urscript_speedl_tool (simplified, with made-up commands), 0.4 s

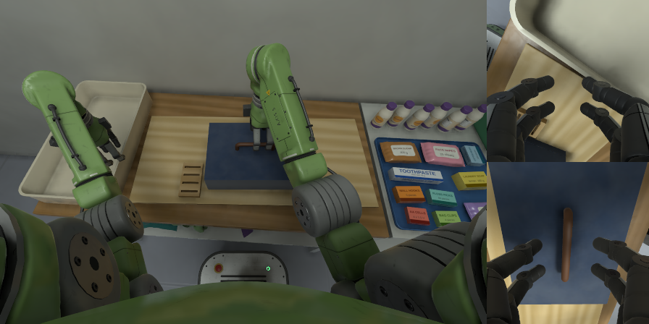R 52 571 390, -1 100 -5, 8 -5 -100, 59, tips 18 -38 147, 18 38 147, -18 38 147, -18 -38 147. L -399 588 342, 0 100 0, -50 0 87, 32, tips 18 24 146, 18 -24 146, -18 -24 147, -18 24 146. Base. Head 0 62. Camera 748, 0 88 47, 100 0 0

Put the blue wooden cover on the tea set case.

right: speedl(in_tool([0.178, 0.056, -0.031, 0.10, 0.01, 0.00]), a=5)
right: rq_move(135)
right: set_thumb([0.000, 0.000, 0.000])
right: set_index([0.000, 0.000, 0.000])
right: set_middle([0.000, 0.000, 0.000])
right: set_ring([0.000, 0.000, 0.000])
left: speedl(in_tool([0.000, 0.000, 0.000, 0.00, 0.00, 0.00]), a=5)
left: rq_move(191)
left: set_thumb([0.000, 0.000, 0.000])
left: set_index([0.000, 0.000, 0.000])
left: set_middle([0.000, 0.000, 0.000])
left: set_ring([0.000, 0.000, 0.000])
set_base([0.000, 0.000, 0.000])
set_head([0.00, 0.00])
